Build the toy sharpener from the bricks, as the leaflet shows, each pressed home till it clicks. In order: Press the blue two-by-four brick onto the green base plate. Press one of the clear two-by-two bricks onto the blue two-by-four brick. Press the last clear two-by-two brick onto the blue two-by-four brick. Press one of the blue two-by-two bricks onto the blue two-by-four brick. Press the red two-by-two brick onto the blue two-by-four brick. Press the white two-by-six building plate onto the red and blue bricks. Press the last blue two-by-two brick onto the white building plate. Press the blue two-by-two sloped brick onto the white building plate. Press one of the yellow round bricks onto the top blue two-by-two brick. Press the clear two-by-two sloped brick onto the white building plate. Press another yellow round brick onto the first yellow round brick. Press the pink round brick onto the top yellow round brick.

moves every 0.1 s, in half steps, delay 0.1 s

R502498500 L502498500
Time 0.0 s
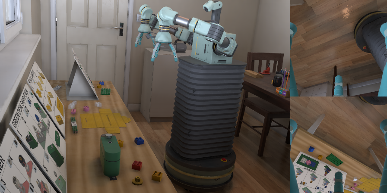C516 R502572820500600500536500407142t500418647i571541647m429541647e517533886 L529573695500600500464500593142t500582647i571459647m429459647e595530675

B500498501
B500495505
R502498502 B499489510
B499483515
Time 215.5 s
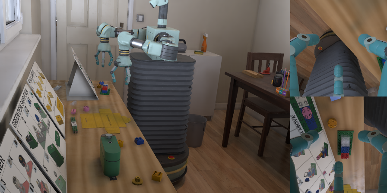C516 R434605787499600499588500453076t500454647i539523647m460523646e425557854 L475610694500600500400500491076t500546647i539477647m460477646e536557660

R470448600502542498500
R468450600500542498500
R464452601500542498500
R459452604500542498500
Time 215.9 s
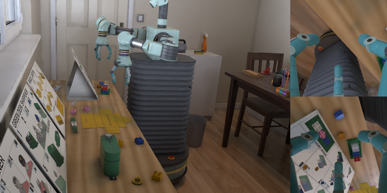C516 R428596803500600500574500432076t500454647i539523647m460523646e426552870 L475610694500600500400500491076t500546647i539477647m460477646e537557660

R455450603500542500500
R454448601500542500500
R452444601502542500500
R452442601502542500500
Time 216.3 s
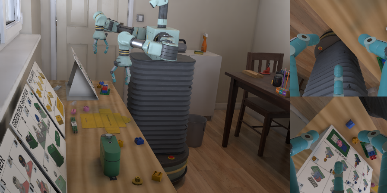C516 R420588820500600499555499416076t500454647i539523647m460523646e430548886 L475610694500600500400500491076t500546647i539477647m460477646e537557660

R450440600502542500500
R449440596500542500500
R449444596500542500500
R451446596500542500500
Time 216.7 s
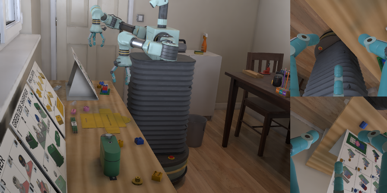C516 R411579836500600500533500406076t500454647i539523647m460523646e436541898 L475610694500600500400500491076t500546647i539477647m460477646e537557660

R451446603500542500500
R453446603502540502500
R459452594502538502500
R468458579502532500500
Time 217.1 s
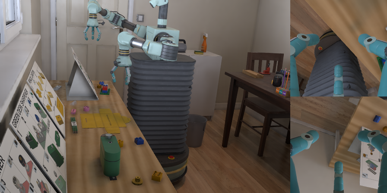C516 R403570853500600500509500400076t500454647i539523647m460523646e442535906 L475610694500600500400500491076t500546647i539477647m460477646e537557660

R476468561500526500500
R481476545500520500500
R489486526
hold
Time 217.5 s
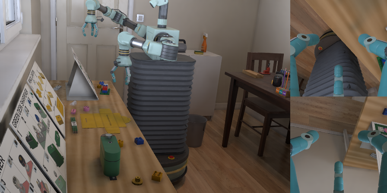C516 R398565863501600500494500400076t500454647i539523647m460523646e445531909 L475610694500600500400500491076t500546647i539477647m460477646e537557660

R501496506
hold
hold
hold
B499498502
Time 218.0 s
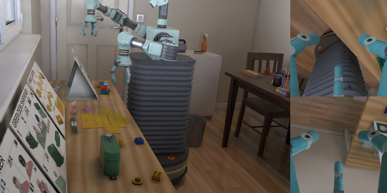C516 R398565864500600500493500400076t500454647i539523647m460523646e446531909 L475610694500600500400500491076t500546647i539477647m460477646e537557660

B497491508
B495482517
B493472526
B490463534
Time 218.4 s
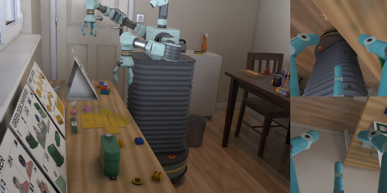C516 R396564863500600500497500400076t500454647i539523647m460523646e444531911 L480610696500600500401500488076t500546647i539477647m460477646e541557664

B488455542
B486449549
R502498500 B485443554
B485438558
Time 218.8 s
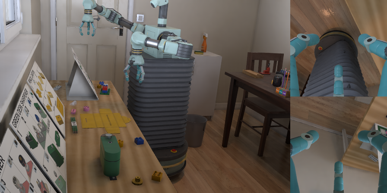C516 R391565866500600500510500400076t500454647i539523647m460523646e433531918 L495610711500600500403500475076t500546647i539477647m460477646e558557685

B484435561
B483433563
B483433563
B484434562
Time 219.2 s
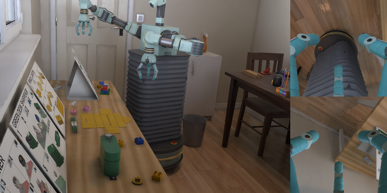C516 R383565867500600500528500404076t500454647i539523647m460523646e415531925 L514610734500600500409500458076t500546647i539477647m460477646e580557719

B485437559
B485441556
B486446551
B488453544
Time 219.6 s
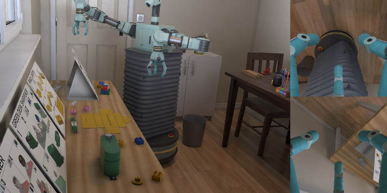C516 R375565867501600500544500410076t500454647i539523647m460523646e396531930 L527610759500600500418500443076t500546647i539477647m460477646e596557756

B490461537
B491469529
B494478521
B497488511
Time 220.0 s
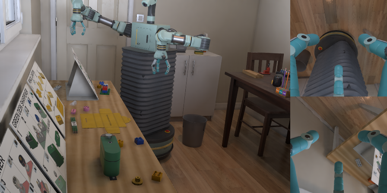C516 R370565867501600500553500415076t500454647i539523647m460523646e383531931 L532610775500600500424500434076t500546647i539477647m460477646e602557781

B499495506
B500495509
B501490518
B501483529
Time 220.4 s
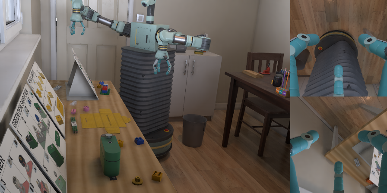C516 R370565863500600500556500417076t500454647i539523647m460523646e380531930 L535610777500600500427500432076t500546647i539477647m460477646e603557787

B501477540
B502472550
B503467558
B503463565
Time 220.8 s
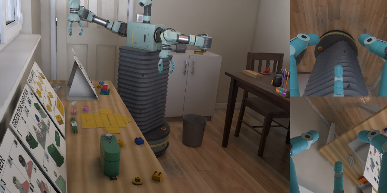C516 R367565852500600500566500425076t500454647i539523647m460523646e371531920 L542610787500600500436500423076t500546647i539477647m460477646e608557803

B504460571
B504458575
B504456578
B505454580
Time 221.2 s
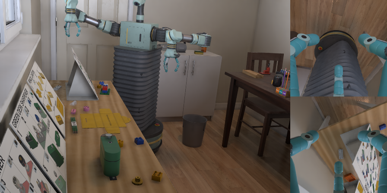C516 R367565831500600500581500441076t500454647i539523647m460523646e356531899 L552610805500600500454500411076t500546647i539477647m460477646e613557835

B505454580
B504456579
B504457576
B504459571
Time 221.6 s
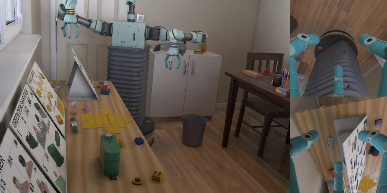C516 R372565809500600500592500461076t500454647i539523647m460523646e346531872 L558610828500600500476500403076t500546647i539477647m460477646e611557870

B504463565
B503468558
B502472550
B501477541
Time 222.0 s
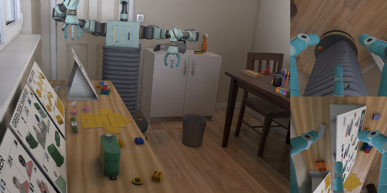C516 R379565792500600501598500479076t500454647i539523647m460523646e342531848 L558610845500600500495500400076t500546647i539477647m460477646e602557899

B501482531
B501489520
B500495509
hold
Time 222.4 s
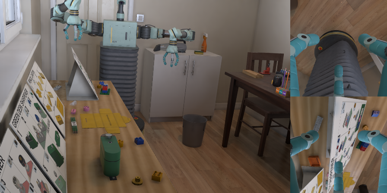C516 R384565786500600500599500488076t500454647i539523647m460523646e342531837 L558610853501600500503500400076t500546647i539477647m460477646e595557913

hold
hold
hold
hold
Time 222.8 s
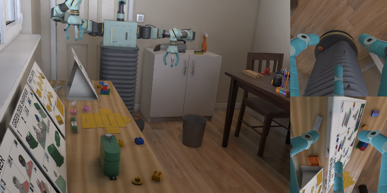C516 R384565786500600500599500488076t500454647i539523647m460523646e342531836 L558610854500600500503500400076t500546647i539477647m460477646e595557913

R487500493t500507500i496497500m504498500
R476500485t500511500
R458500473500498500500t500505500i496498500m504498500
R442500464t500504500i495498500m504497500
